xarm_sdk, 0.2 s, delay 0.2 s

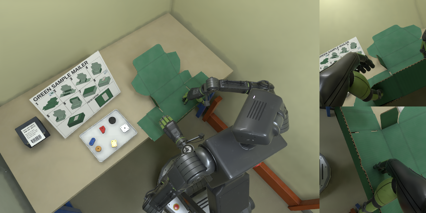R 384 -114 33, -16 -22 -96, 62 74 -27, 96, tips 15 -13 123, 21 106 124, 3 112 124, -13 107 121, -28 103 103. L 328 103 79, 62 -10 -78, -78 -19 -59, 60, tips 15 -9 125, 21 -84 125, 4 -84 125, -12 -85 122, -27 -87 109. Base. Camera -32 475 1280, 35 -28 -89, -48 -87 8
right.set_servo_cartesian([384.2, -114.5, 33.2, -164.2, 0.9, 140.2])
right.set_gripper_position(850)
right.move_thumb(15.4, -12.7, 122.7)
right.move_index(20.9, 106.2, 124.0)
right.move_middle(2.9, 111.7, 123.9)
right.move_ring(-12.8, 107.0, 121.1)
right.move_little(-27.6, 103.2, 102.9)
left.set_servo_cartesian([327.9, 103.2, 79.3, -142.8, -11.3, -84.8])
left.set_gripper_position(530)
left.move_thumb(14.9, -9.2, 124.7)
left.move_index(21.1, -84.3, 125.3)
left.move_middle(4.2, -83.9, 125.0)
left.move_ring(-12.4, -84.5, 121.6)
left.move_little(-27.1, -86.8, 109.2)
base.move(0.0, 0.0, 0.0)

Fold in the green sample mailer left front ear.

right.set_servo_cartesian([380.8, -117.2, 21.1, -160.8, 0.1, 140.2])
right.move_thumb(15.7, -11.3, 123.2)
right.move_index(21.0, 106.2, 124.1)
right.move_middle(5.0, 112.0, 126.2)
right.move_ring(-12.9, 107.1, 121.1)
right.move_little(-27.8, 104.5, 102.0)
left.set_servo_cartesian([389.1, 98.3, 80.1, -142.6, -12.8, -86.1])
left.set_gripper_position(528)
left.move_thumb(15.1, -9.6, 124.7)
left.move_index(21.1, -84.5, 125.3)
left.move_middle(4.2, -84.1, 125.1)
left.move_ring(-12.3, -84.7, 121.6)
left.move_little(-27.0, -86.8, 109.2)
